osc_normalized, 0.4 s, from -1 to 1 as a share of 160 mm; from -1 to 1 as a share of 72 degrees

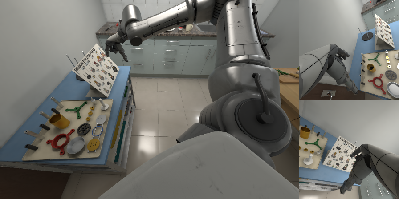R 697 -210 341, 15 0 -99, 81 58 12, 74, tips 9 -10 133, 17 112 134, 6 47 80, -10 43 72. L 582 314 465, 0 0 -100, -100 0 0, 104, tips 9 10 133, 25 -112 135, 7 -113 135, -11 -113 131. Base. Head -35 50. Camera 119 -44 642, 52 -37 -77, -57 -82 0

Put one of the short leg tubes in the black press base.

[-0.116, -0.060, -0.100, 0.016, 0.099, -0.104, -0.42, 0.000, 0.000, 0.000, 0.000, 0.000, 0.000, 0.000, 0.000, 0.000, 0.000, 0.000, 0.000, 0.000, 0.000, 0.000, 0.000, 0.000, 0.000, -1.00, 0.000, 0.000, 0.000, 0.000, 0.000, 0.000, 0.000, 0.000, 0.000, 0.000, 0.000, 0.000, 0.000, 0.000, 0.000, 0.000, 0.000]
